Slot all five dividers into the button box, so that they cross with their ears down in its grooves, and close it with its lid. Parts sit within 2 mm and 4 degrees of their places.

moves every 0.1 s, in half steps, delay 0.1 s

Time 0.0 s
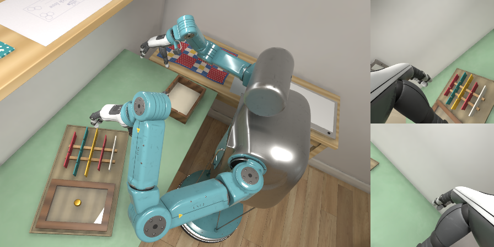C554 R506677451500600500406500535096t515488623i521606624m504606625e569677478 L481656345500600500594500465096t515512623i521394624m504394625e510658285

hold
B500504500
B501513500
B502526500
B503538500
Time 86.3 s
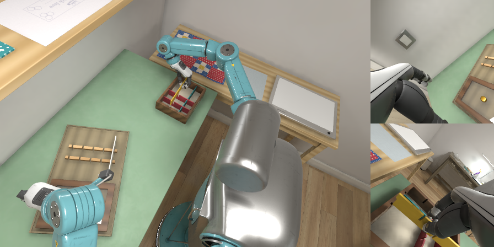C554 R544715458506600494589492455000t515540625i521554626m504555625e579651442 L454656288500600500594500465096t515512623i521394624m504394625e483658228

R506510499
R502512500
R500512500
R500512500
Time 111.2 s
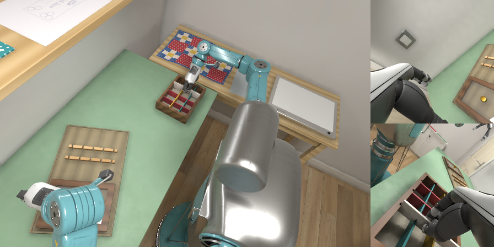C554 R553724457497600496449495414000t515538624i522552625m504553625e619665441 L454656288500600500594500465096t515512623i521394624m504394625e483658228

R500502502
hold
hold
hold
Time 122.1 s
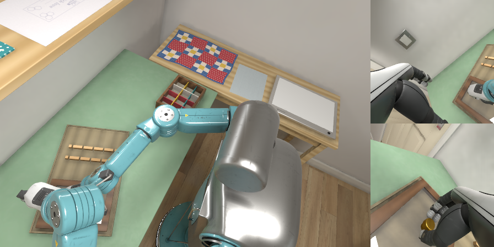C554 R449730310500600500400500494027t515526624i521568625m504569625e520672369 L454656288500600500594500465096t515512623i521394624m504394625e483658228

Rt500503500i500496500m500496500
Rt500503500i500496500m500496500
Rt500498500i500496500m500496500
Ri500501500m500495500
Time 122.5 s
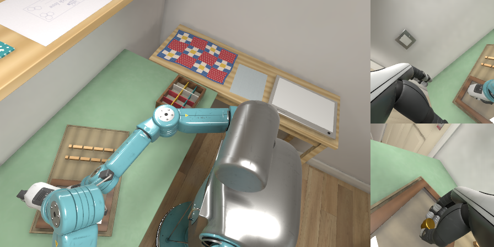C554 R449730310500600500400500494020t515529624i521564625m504563625e520672369 L454656288500600500594500465096t515512623i521394624m504394625e483658228

R500502500t500503500i500499500m501500500
Rt501511498i500494498m500498499
Rt501514496i500492497m500497498
Rt500510497i500494498
Rt500511497i499493498
R500498500
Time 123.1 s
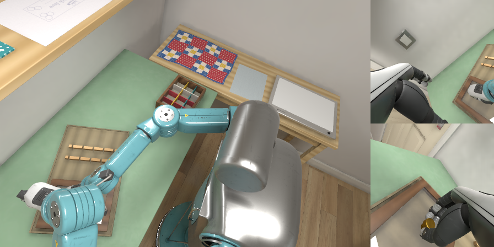C554 R449730310500600500400500494017t515530624i521562625m504562625e520673369 L454656288500600500594500465096t515512623i521394624m504394625e483658228

R500494500t501513497i500492498m501496499
R500490500e500506502
R500486500t501514496i500491497m500495498
R500486500t501514496i499490497
R500484500t501516495m500494497
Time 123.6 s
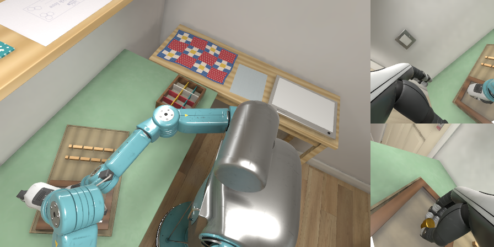C554 R449729310500600500400500494017t515531624i522562625m504562625e520673369 L454656288500600500594500465096t515512623i521394624m504394625e483658228

R500486500i499489497
Rt502517494i499488496m501493497
hold
hold
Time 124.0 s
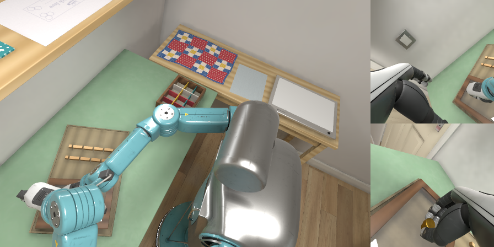C554 R449726310500600500400500494016t515531624i522561625m504562625e520672370 L454655288500600500594500465096t515512623i521394624m504394625e483658228

R500490500
R500482500
R500472500
R502464500
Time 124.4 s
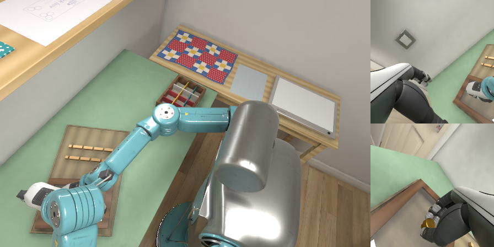C554 R449724310500600500400500494016t515531624i522561625m504562625e520671370 L454656288500600500594500465096t515512623i521394624m504394625e483658228

R500454500
R501450504
R509456524
R517466547500498500500
